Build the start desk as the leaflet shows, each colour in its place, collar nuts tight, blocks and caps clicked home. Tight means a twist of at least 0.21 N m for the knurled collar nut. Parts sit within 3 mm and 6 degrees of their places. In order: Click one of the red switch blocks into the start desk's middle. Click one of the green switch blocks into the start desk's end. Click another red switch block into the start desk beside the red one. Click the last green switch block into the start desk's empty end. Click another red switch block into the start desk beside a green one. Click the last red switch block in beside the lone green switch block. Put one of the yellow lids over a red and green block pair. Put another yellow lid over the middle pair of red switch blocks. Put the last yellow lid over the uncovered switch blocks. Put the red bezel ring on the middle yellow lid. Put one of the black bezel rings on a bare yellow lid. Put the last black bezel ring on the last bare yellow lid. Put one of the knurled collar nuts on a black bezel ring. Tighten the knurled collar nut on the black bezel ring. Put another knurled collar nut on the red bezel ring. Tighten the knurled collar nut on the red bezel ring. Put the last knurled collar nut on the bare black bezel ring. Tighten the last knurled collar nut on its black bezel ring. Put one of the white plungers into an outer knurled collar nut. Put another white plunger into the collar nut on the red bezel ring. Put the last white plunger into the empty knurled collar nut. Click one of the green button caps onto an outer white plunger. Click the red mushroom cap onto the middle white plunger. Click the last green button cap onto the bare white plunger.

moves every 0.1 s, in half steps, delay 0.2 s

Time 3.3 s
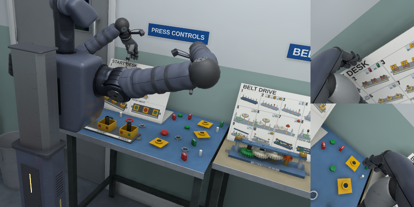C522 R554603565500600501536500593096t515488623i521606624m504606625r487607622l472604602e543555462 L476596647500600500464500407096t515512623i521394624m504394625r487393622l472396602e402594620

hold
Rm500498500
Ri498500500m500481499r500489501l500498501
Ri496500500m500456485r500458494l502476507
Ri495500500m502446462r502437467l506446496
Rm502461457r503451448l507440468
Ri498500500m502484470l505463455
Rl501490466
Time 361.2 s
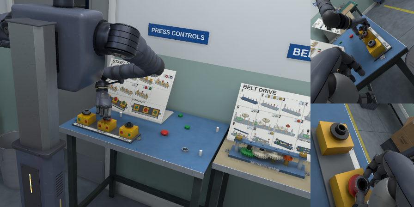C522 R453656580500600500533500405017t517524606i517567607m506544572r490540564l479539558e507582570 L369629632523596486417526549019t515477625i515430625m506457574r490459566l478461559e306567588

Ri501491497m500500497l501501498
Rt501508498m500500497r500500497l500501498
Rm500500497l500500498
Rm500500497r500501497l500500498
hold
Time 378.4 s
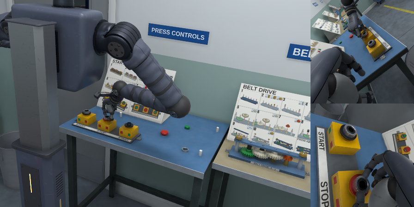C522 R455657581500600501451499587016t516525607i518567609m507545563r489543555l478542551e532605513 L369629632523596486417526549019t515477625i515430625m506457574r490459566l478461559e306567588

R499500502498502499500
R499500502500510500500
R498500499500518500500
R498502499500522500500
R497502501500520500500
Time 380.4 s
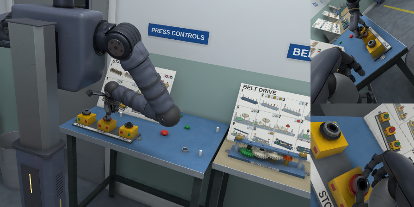C522 R455657580500600501484500599016t517525607i519567609m507545563r489543555l478542551e524612508 L369629632523596486417526549019t515477625i515430625m506457574r490459566l478461559e306567588

R499500502500522500500
R499500502500514500500
hold
hold
R499500502501512498500
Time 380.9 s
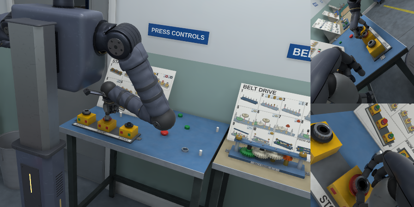C522 R455657580499600501501499600016t516525607i519567609m507545563r489543555l478542551e519616506 L369629632523596486417526549019t515477625i515430625m506457574r490459566l478461559e306567588

R499500502501520498500
R499500502500524500500t505520490i502480489
R500500500498524499500e477510501
hold
hold
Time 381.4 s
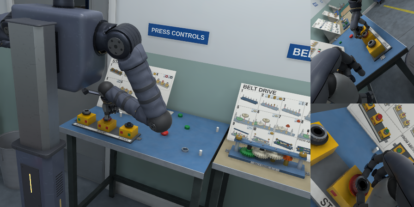C522 R455657580500600501513499599016t515525607i518567609m507545563r489543555l478542551e514618505 L369629632523596486417526549019t515477625i515430625m506457574r490459566l478461559e306567588

R502500501500502500500
hold
R501500503500504500500
R502500501500512500500t506520490i503480490
R502500501500520500500
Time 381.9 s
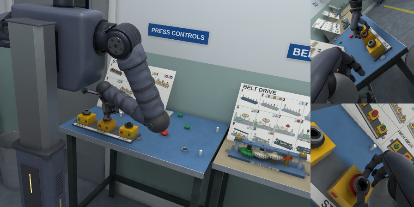C522 R455657580500600500518500598016t515525607i518567609m507545563r489543555l478542551e513618505 L369629632523596486417526549019t515477625i515430625m506457574r490459566l478461559e306567588

R502500501500524500500
R500500500500524500500
R500500500500516500500
hold
R499500502
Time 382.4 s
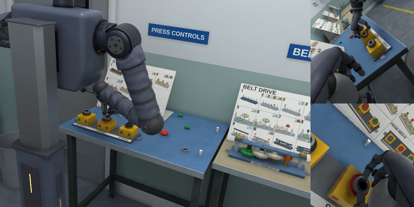C522 R455657580500600501534499594016t515525607i518567609m507545563r489543555l478542551e508621504 L369629632523596486417526549019t515477625i515430625m506457574r490459566l478461559e306567588

hold
R499500502498504499500t508520490
R499500502498512499500
R499500502500520500500
R497500501500524500500
R497500501500524500500
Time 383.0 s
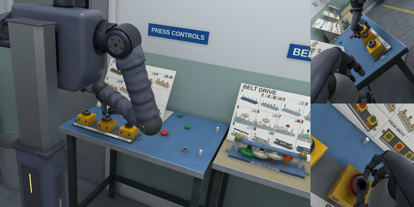C522 R455657580500600500538500592016t515525607i518567609m507545563r489543555l478542551e506622504 L370629632523596486417526549019t515477625i515430625m506457574r490459566l478461559e306567588

hold
R496500503500506500500
hold
hold
R496500503500512500500
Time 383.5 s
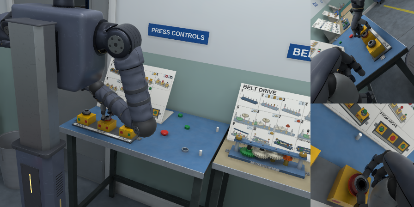C522 R455657580500600500551500586016t514525607i518566609m507545563r489543555l478542551e501623503 L370629632523596486417526549019t515477625i515430625m506457574r490459566l478461559e306567588

R496500503500522500500
R496500503500524500500
R496500503500524500500t510521489i503482490e473508508
R496500503500516500500
hold
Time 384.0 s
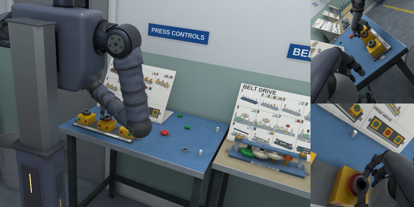C522 R455657580500600500562500579015t514525607i518566609m507545563r489543555l478542551e496624503 L369629632523596486417526549019t515477625i515430625m506457574r490459566l478461559e306567588

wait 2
Rt506511496i500489496
R495500504500502500500t500499500i500499500
Rt500498500i500501500
Rt500497500i500503500
Rt501496500i500504500
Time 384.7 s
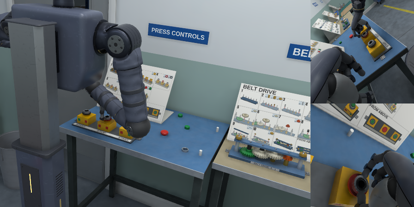C522 R455657580500600500565500576016t513525607i520567609m507545563r489543555l478542551e495625504 L370629632523596486417526549019t515477625i515430625m506457574r490459566l478461559e306567588

Rt501493500i499509499m500499503r500499502l500499501
Rt501492501i498509499m500499507r500498506l501497503
Rt501496500i497506499m500498507r500499504l500499504
Rt502499499m500500506r501497504l500499503
Rm500500505r500499505l500501504
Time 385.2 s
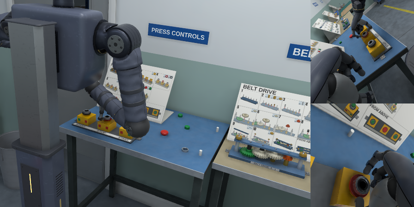C522 R455657580500600500565500576030t514516608i518577608m507543568r490541559l478540553e494625505 L369629632523596486417526549019t515477625i515430625m506457574r490459566l478461559e306567588

hold
Rr500501503
Rr500500502l500500501
Ri499500500
Rl501499502
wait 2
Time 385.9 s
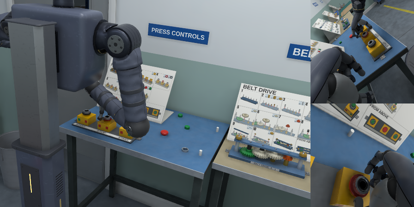C522 R455657580500600500565500576030t516516607i516578608m507543574r490540566l478540558e494625505 L369629632523596486417526549019t515477625i515430625m506457574r490459566l478461559e306567588

R502488501500494500500
R505474503500488500500
R515466501500482500500
R528466499500476500500
R541476495500470500500
R554488492500468500500
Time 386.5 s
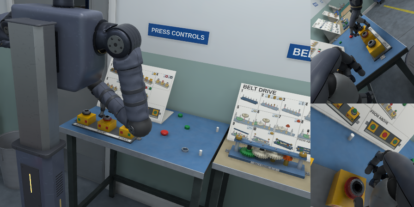C522 R456652580500600500559500581030t516516607i516578608m507543574r490540566l479539560e498624505 L369629632523596486417526549019t515477625i515430625m506457574r490459566l478461559e306567588

R562494490500468500500e595456474
R566494487500468500500
R572496479500472500500
R579498472502478501500
R581498466501482503500
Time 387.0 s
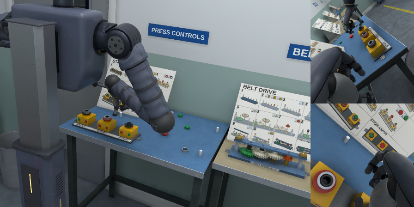C522 R471648578501600500532500595030t516516607i516578608m507543574r490540566l479539560e520614499 L369629632523596486417526549019t515477625i515430625m506457574r490459566l478461559e306567588

R583498463499484502500
R587498460500484500500
R590500462500484500500
R589502464500486500500
R588504463500488500500
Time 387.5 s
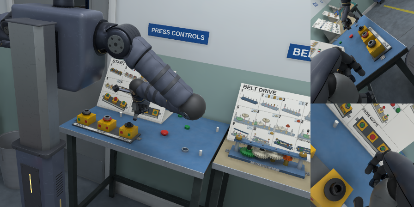C522 R494647569500600501514499599030t516516607i516578608m507543574r490540566l479539560e543589484 L369629632523596486417526549019t515477625i515430625m506457574r490459566l478461559e306567588

R587508460500492500500
R585510459500494500500
R583510458
R584510456500498500500
R584510456500498500500
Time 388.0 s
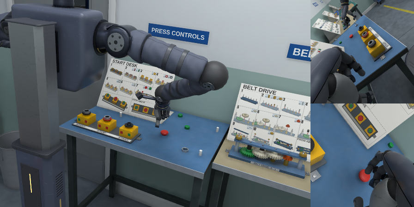C522 R518649558500600500504500600030t516516607i516578608m507543574r490540566l479539560e553558476 L369629632523596486417526549019t515477625i515430625m506457574r490459566l478461559e306567588

R582510457500498500500
R578516460500498500500
R570522462
R554532470
R538540479500500500500
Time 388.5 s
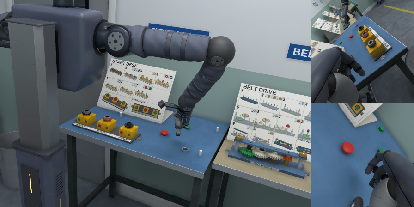C522 R541652547500600501502499600030t516516607i516578608m507543574r490540566l479539560e555541477 L369629632523596486417526549019t515477625i515430625m506457574r490459566l478461559e306567588

R522544489
R512542495
R506534497
R502524496
R499512497
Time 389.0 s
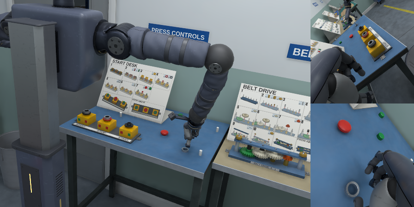C522 R550663542500600500502500600030t516516607i516578608m507543574r490540566l479539560e554548476 L369629632523596486417526549019t515477625i515430625m506457574r490459566l478461559e306567588

hold
R500500500
hold
hold
R500506500
R499512502
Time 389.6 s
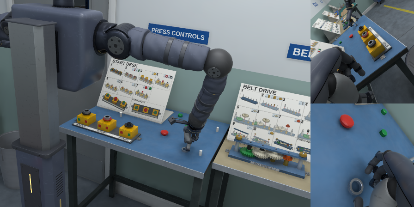C522 R550666541500600501502499600030t516516607i516578608m507543574r490540566l479539560e554551476 L369629632523596486417526549019t515477625i515430625m506457574r490459566l478461559e306567588

R497516501
R497516501500498500500
R500516500
R500516500
R500512500
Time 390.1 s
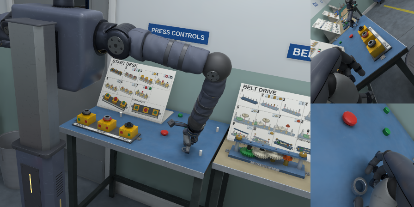C522 R550670542500600501501499600030t516516607i516578608m507543574r490540566l479539560e554554476 L369629632523596486417526549019t515477625i515430625m506457574r490459566l478461559e306567588

R503508499
hold
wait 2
Rt501505500i501496500
hold
Ri501495500
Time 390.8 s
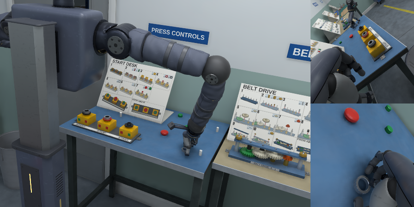C522 R550672542500600501501499600030t516516607i516578608m507543574r490540566l479539560e554556477 L369629632523596486417526549019t515477625i515430625m506457574r490459566l478461559e306567588

Rt500503500i500495500
Ri500495500
Ri500495500
Rt500501500i501495500
Rt501503500i501495500
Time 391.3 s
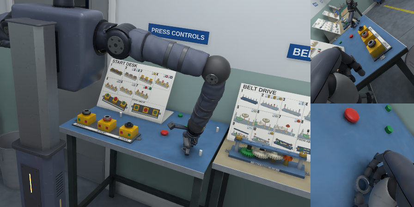C522 R550672542500600501501499600020t517522607i517570608m507543574r490540566l479539560e554556477 L369629632523596486417526549019t515477625i515430625m506457574r490459566l478461559e306567588

Rt500500499i500499499
Rt500503498i500497498m500500499r500500499l500500499
Rt500507497i501493496m500500497r500500497l500500497
Rt501509497i502491496
Rm500500497r500500497l501500497
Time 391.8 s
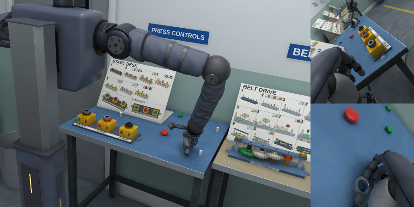C522 R550672542500600501501499600017t517523606i517567608m507543574r490540566l479539559e554556477 L369629632523596486417526549019t515477625i515430625m506457574r490459566l478461559e306567588

Rt500509497i501490496m500500497r500500497
Ri501489496m500500497l501501498
Rm500500497r500500497l500500498
hold
R500498500t500508497m500500497r500501497l500500498
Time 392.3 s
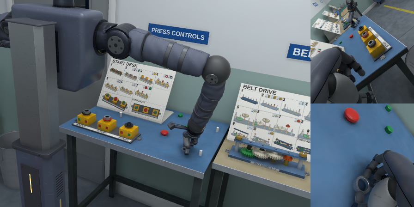C522 R550672542500600501501499600016t517525606i517567608m507543568r490540561l479540555e554556477 L369629632523596486417526549019t515477625i515430625m506457574r490459566l478461559e306567588

R500494500
R500488500
R500484500m500501498r500501498l500501499
R500482500
R500478500
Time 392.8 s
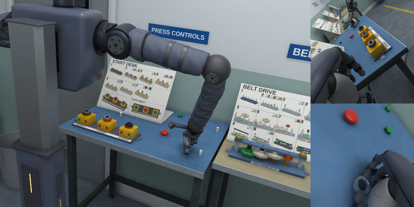C522 R550671542500600501501499600015t517525607i517567608m507543565r490541558l479540553e554555477 L369629632523596486417526549019t515477625i515430625m506457574r490459566l478461559e306567588

R498482499m500501499r500501499l500501499
R500492500
hold
hold
R495478502
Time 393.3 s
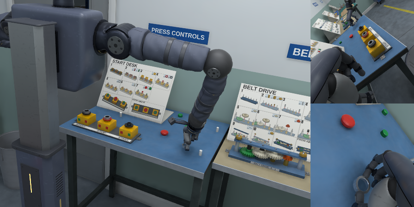C522 R550667541500600500501500600016t517525607i517567608m507545563r490542556l478542551e554551476 L369629632523596486417526549019t515477625i515430625m506457574r490459566l478461559e306567588

R486458504
R474450511
R461450518500498500500
R446456526500496500500
R428468537500494500500
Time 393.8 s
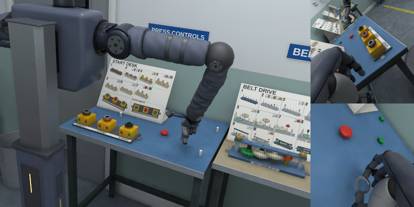C522 R546658543500600501501499600016t517525607i517567608m507545563r490542556l478542551e554545475 L369629632523596486417526549019t515477625i515430625m506457574r490459566l478461559e306567588

R418474543499492502500
R418476543499490502500
R424480537500484500500
R431484531500476500500
R442490524500466500500
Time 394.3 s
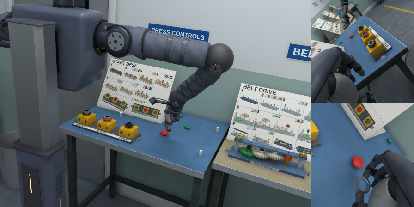C522 R526650554500600500493500600016t517525607i517567608m507545562r490542556l478542551e555547476 L369629632523596486417526549019t515477625i515430625m506457574r490459566l478461559e306567588

R452494518500458500500
R456498515500454500500
R459498512500452500500
R460500511502450501500
R460500511502450501500
